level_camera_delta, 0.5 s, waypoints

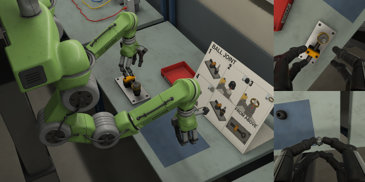R 94 1100 931, 0 100 0, 35 1 -94, 11, tips 19 -13 146, 18 14 146, -18 5 145, -18 -5 145. L -111 1095 1380, 0 100 0, -56 0 -83, 56, tips 18 36 146, 18 -36 147, -18 -36 147, -18 36 147. Base. Camera 1260, -5 67 74, 100 8 0

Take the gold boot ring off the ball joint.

R525500447500519499489t500515493i499477489m500478488r500522488 L513525475500491500499t500499500i500501500m500501500r500499500 B500500500
